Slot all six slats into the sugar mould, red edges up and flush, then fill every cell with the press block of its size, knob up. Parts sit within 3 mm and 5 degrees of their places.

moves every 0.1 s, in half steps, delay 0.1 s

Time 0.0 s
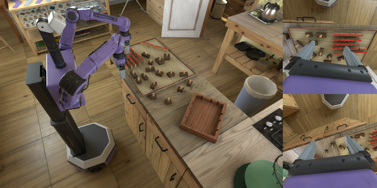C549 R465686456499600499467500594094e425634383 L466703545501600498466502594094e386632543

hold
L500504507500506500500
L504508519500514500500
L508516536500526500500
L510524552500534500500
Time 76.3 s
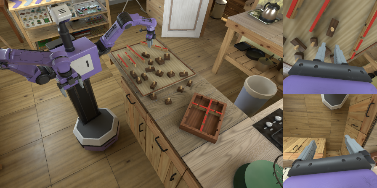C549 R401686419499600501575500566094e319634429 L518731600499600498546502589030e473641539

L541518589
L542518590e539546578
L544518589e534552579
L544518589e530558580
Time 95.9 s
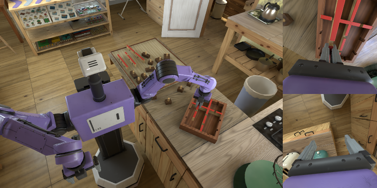C549 R442686306499600501591500541094e367634339 L594733428498600501588502453011e528632398

L496518498
L494532499
L496540501500502500500
L497546500
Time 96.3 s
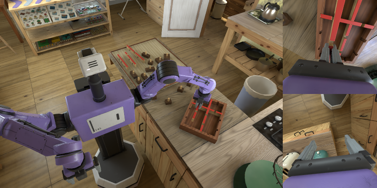C549 R442686306499600501591500541094e367634339 L594736427498600501588502453011e529632398

L497546500
L497540500
L497528500
L499516498
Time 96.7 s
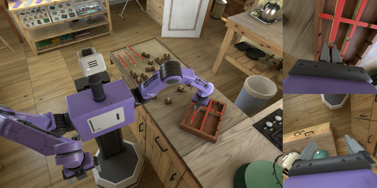C549 R443686306499600501591500541094e367634339 L594743427497600501588503453011e533634400

hold
hold
hold
hold
hold
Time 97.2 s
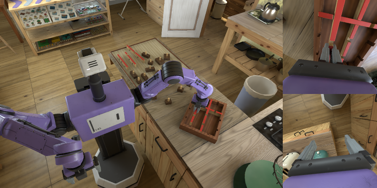C549 R442686306499600501591500541094e367634339 L594746427498600501588503453011e534635400

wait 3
L500504500
L500510500
L498514501e510508493
L498514501e510508493
Le507506495
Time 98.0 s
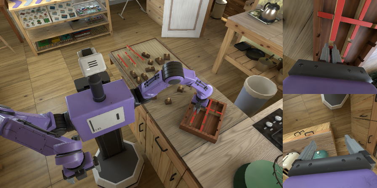C549 R442686306499600501591500541094e367634339 L594747427498600501588503453011e535635400

hold
hold
hold
hold
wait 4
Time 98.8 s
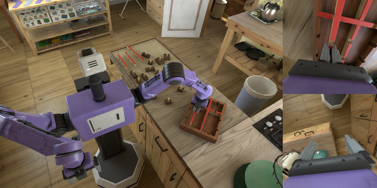C549 R442686306499600501591500541094e367634339 L593748427498600501588503453011e536636399

hold
L500500500
L500502500
L500504500
L500504500
L499504498
L499504498
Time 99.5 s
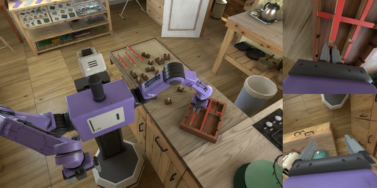C549 R442686306499600501591500541094e367634339 L594749427498600501588503453011e536636399

L499504498
L500504500
hold
hold
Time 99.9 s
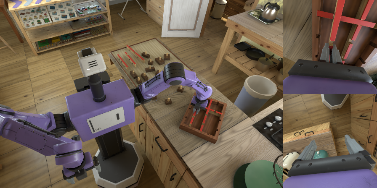C549 R442686306499600501591500541094e367634339 L593750427498600501588503453011e537636399

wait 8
L500500500
L500502500
L500504500
L500504500
hold
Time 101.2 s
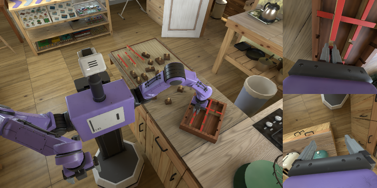C549 R442686306499600501591500541094e367634339 L594750427498600501588502453011e537636399

L500504500
hold
hold
hold
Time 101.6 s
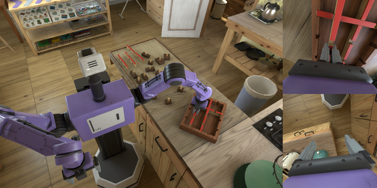C549 R442686306499600501591500541094e367634339 L594750427498600502588502453011e537637399

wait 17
L502500499500502500500
hold
hold
hold
L500500500
hold
hold
hold
hold
L502502499
hold
L500504500498500501500
hold
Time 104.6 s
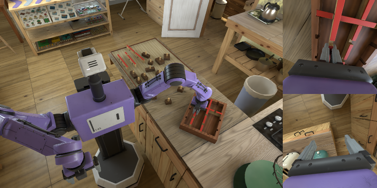C549 R442686306499600501591500541094e367634339 L594751427498600502588503453011e538637399

L500504500
hold
hold
hold
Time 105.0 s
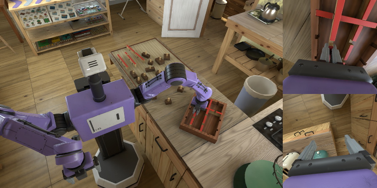C549 R442686306499600501591500541094e367634339 L594752427498600501588503453011e538637399

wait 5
L500502500
hold
L500504500
L500506500
L500508500
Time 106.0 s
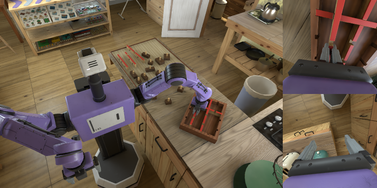C549 R442686306499600501591500541094e367634339 L594752427498600501588503453011e539637400

L500508500
hold
L500504500
hold
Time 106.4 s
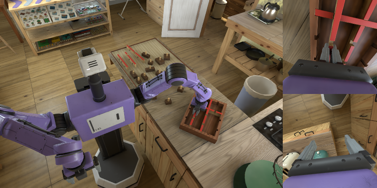C549 R442686306499600501591500541094e367634339 L594753427498600502588503453011e539637400

hold
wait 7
L500502500
hold
L498504501
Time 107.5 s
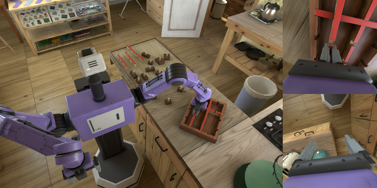C549 R442686306499600501591500541094e367634339 L594754427498600501588503453011e540638400

L498504501
L498506501
hold
hold
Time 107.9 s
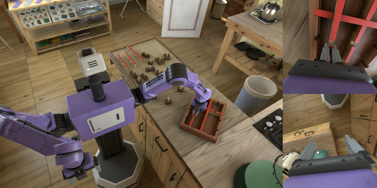C549 R442686306499600501591500541094e367634339 L594755427498600501588503453011e540638400

hold
hold
hold
hold
L498500501
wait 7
L498500501
L498504501
L498508501
L498512501
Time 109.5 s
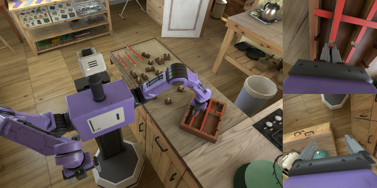C549 R442686306499600501591500541094e367634339 L594755427498600501588502453011e540638401

L498512501
L498512501
L500510500
L500508500
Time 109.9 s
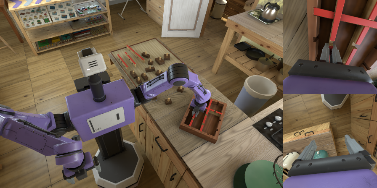C549 R443686306499600501591500541094e367634339 L594757427498600501588503453011e542639401

hold
hold
hold
L500500500500502500519
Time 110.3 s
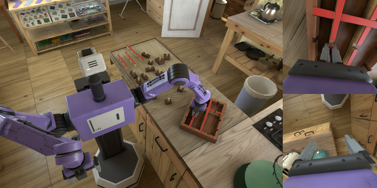C549 R442686306499600501591500541094e367634339 L594758427498600501588503453011e543639401

hold
L500500500500500500500
hold
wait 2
L500478500
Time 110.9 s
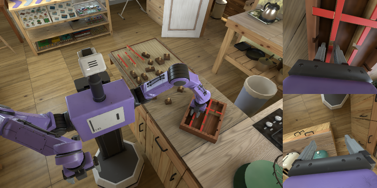C549 R442686306499600501591500541094e367634339 L594758427498600501588503453030e543639401

L500456500
L502430503500492500500e458478483
L502422506500482500500e456480480
L504430509500470500500e463486480
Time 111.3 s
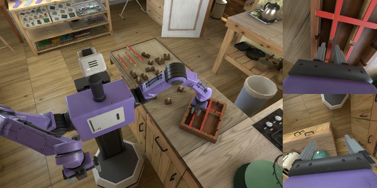C549 R442686306499600501591500541094e367634339 L594751427498600501589503455030e539637400

L505448511500462500500e477494482
L506466513498456501500e490500485
L508474514498454501500
L505478514500454500500
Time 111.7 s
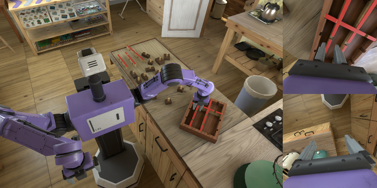C549 R442686306499600501591500541094e367634339 L594741429498600500597502476030e534635397

L506478515500454500500
L503480515500456500500
L506480515500456500500
L506480515500456500500e504508485
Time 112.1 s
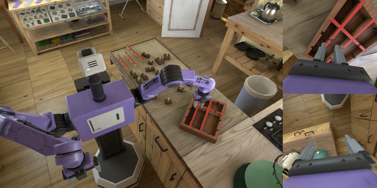C549 R442686306499600501591500541094e367634339 L594738432498600500600502503030e533636395

L506480515500454500500
L506480515500454500500
L506480513500454500500
L505480514500456500500
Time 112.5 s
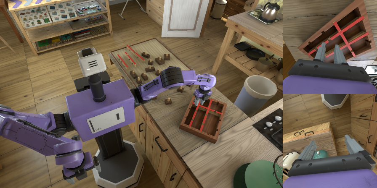C549 R442686306499600501591500541094e367634339 L595734434498600499595502530030e534637393

L505480514500456500500
L508480514500456500500
L508480514500454500500e509508491
L506482513500454500500e509510491
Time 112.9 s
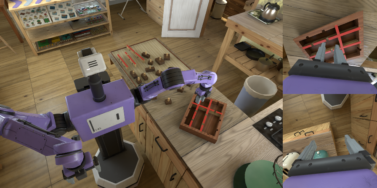C549 R442686306499600501591500541094e367634339 L595731436499600499586502552030e534637392

L505482514500456500500e507508493
L504484512500464500500e505506497
L503486510500472500500
hold
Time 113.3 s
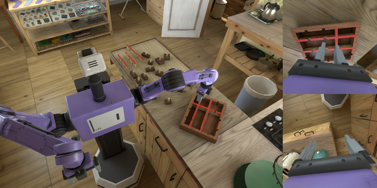C549 R442686306499600501591500541094e367634339 L596728438499600498568502573030e535639391

hold
hold
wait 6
B500500502
B500500508
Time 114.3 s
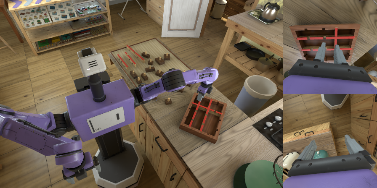C549 R442686306499600501591500541094e367634339 L596727439499600498564502576030e535639391

B500500518
B500500530
L501500504 B500500540
R504500502 L501500504498498501500 B500500549
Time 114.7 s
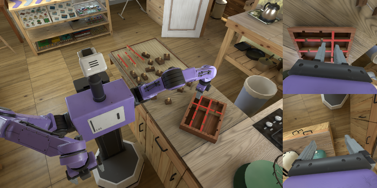C549 R447686306500600501589500546094e370634336 L594727446499600498561502579030e536639395

B500500557
B500500564
L500500503500500500500 B500500570
B500500576
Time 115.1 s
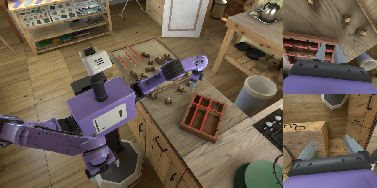C549 R464686309499600501581500559094e383634326 L587727471499600497547503588030e537639412

B500500580
R501498502 B501500583
B501500584
B500500585
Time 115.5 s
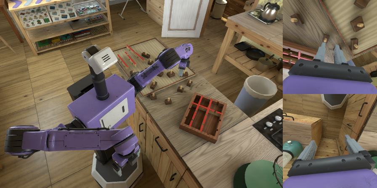C549 R486686318499600501565500576094e403634316 L569727503500600497526503597030e535639434

B500500583
B500500581
B501500577
B501500572
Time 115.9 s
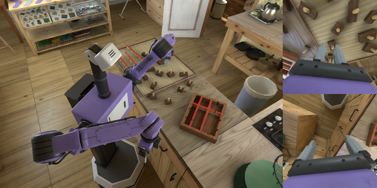C549 R507686332499600501545500589094e427633311 L543727532500600497502503600030e526639457

B501500564
B500500557
B500500549
R496500498 L499500498 B500500540
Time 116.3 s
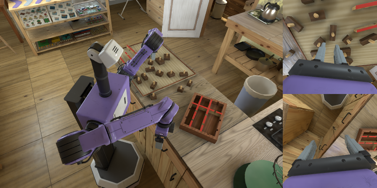C549 R521686347499600500527500596094e447633310 L518727550501600497483503598030e516639473

L500500497 B500500530
L503500498 B500500520
L503498498 B501500510
R499500496 L503498498
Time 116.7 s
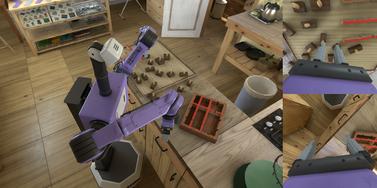C549 R526686355499600500518500598094e456634311 L505727557501600497473503596030e509639480

hold
hold
hold
hold
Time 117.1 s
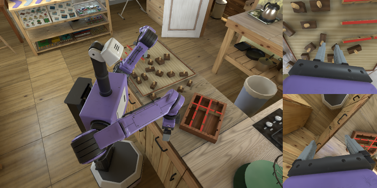C549 R527686355499600500518500598094e456634311 L505727557501600498473503596030e509639480

hold
hold
hold
hold
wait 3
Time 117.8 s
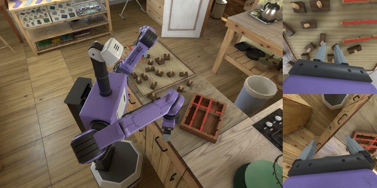C549 R527686355499600500518500598094e456634311 L505727557501600498473503596030e509639480

L495502503500492500500
L490502507500482500500
L482504513500470500500
L477504516500462500500
L474506519500456500500
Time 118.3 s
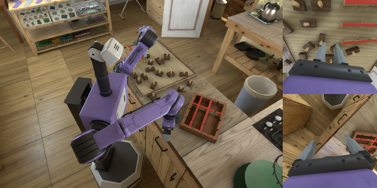C549 R527686354499600500518500598094e456634311 L503727557501600498465503594030e510639481

L474508519500454500500
L474510519500454500500e510514520
L471510518500454500500e511516522
L474508519500454500500
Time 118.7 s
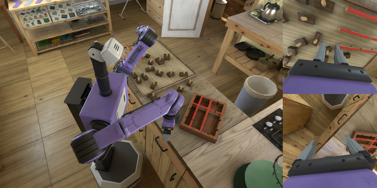C549 R527686355499600500518500598094e456634311 L499729560502600498441503581030e510641485

L474508519500454500500
L474506519501456502500
L474506519500456500500
L472506520500454500500
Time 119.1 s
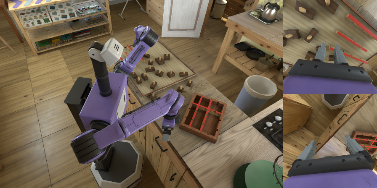C549 R527686355499600500518500598094e456634311 L495730563502600498422503562030e511643488

L473508521500454500500
L473508521500454500500e505516524
L472506520501454502500
L472506520501454502500
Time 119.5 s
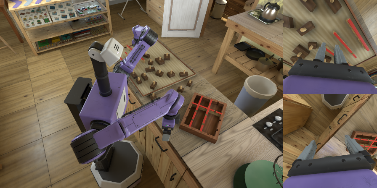C549 R526686355499600500518500598094e456634311 L491731566503600499408503538030e511645493

L472506520500456500500
L473508521502456499500
L472508520502454499500
L472510520500454500500
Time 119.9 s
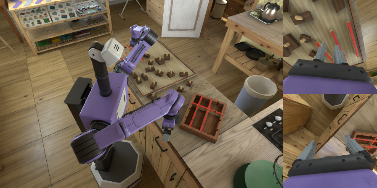C549 R527686355499600500518500598094e456634311 L488732569502600499401502515030e511647497

L474512519500454500500e501516526
L475512520500456500500
L475516520501456502500
L474520519500454500500
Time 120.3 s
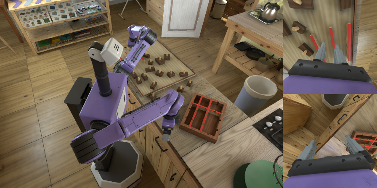C549 R527686355499600500518500598094e456634311 L483734573503600500401503484030e511649502

L474528519500456500500
L477548516500460500500
L482566516500468500500
L489570508e502534530
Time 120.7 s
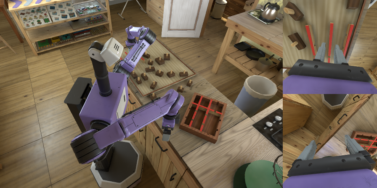C549 R526686354499600500518500598094e456634311 L479739576502600501409502459030e509652507

L493560505
L498538501503498500500
hold
hold
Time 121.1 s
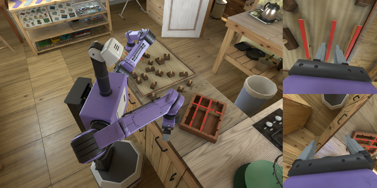C549 R527686355499600500518500598094e456634311 L478750578502600501413502451030e509657512

L500498497500500500500
hold
hold
hold
L500500500
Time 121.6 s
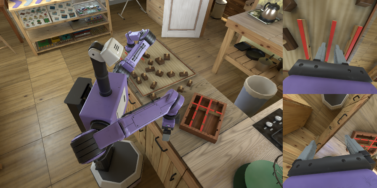C549 R527686355499600500518500598094e456634311 L478751578502600501413502451030e510658512

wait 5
L500508500
L499516498
L500526500
L500532500
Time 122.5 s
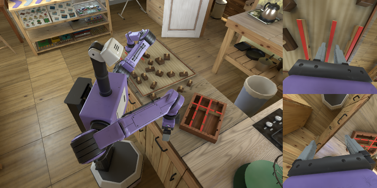C549 R527686354499600500518500598094e456634311 L478752577502600501413502451030e510658512

L502538499
L500540497
L500532497
L499524498
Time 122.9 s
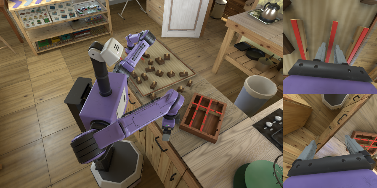C549 R527686355499600500518500598094e456634311 L478758577502600501413502451030e509660514

hold
hold
hold
L502500499
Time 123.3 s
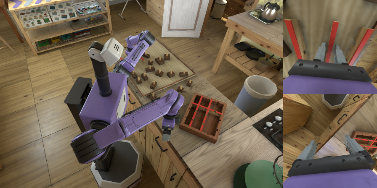C549 R527686355499600500518500598094e456634311 L478761577502600501413502451030e509661515

hold
L500500500500500500470
hold
hold
hold
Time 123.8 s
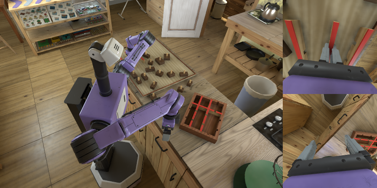C549 R527686355499600500518500598094e456634311 L478761577502600501413502451011e509661515

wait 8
Le481482504
Le463466507
Le450458509
Le447460508
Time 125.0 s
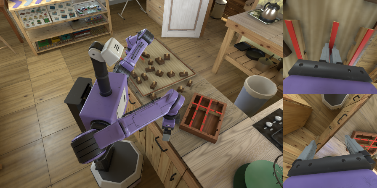C549 R527686355499600500518500598094e456634311 L478761577502600501413502451011e507659516

L500498500e446464507
L502482499e460468496
L502458499
L500424500
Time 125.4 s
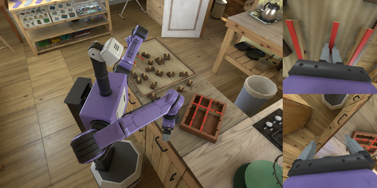C549 R526686355499600500518500598094e456634311 L478760577502600501413503451011e498652517

L503398500
L505384497500502500500
L509382489500506500500
L525410463500516500500
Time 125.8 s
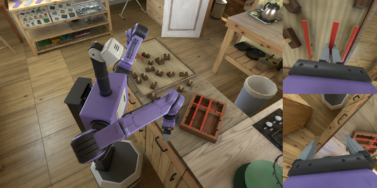C549 R527686355499600500518500598094e456634311 L479743577502600502412503452011e497646510

L544448431498528501500
L560482408498538501500
L567496398497542500500e524470409
L568500395497544500500
